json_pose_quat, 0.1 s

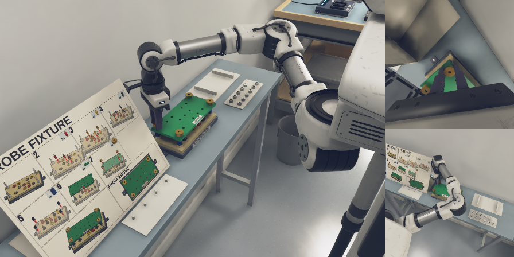R 736 -35 88, 0 0 -100, 87 -50 0, 23. Base. Camera 209 619 710, 41 -68 -61, -86 -51 -1
{"arm": {"position": [0.736, -0.035, 0.088], "rotation": [0.001, -0.866, -0.499, -0.001], "gripper": 0.023}, "base": [0.000, 0.000, 0.000]}

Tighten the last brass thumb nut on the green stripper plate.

{"arm": {"position": [0.737, -0.034, 0.089], "rotation": [0.001, -0.874, -0.485, -0.001], "gripper": 0.035}}
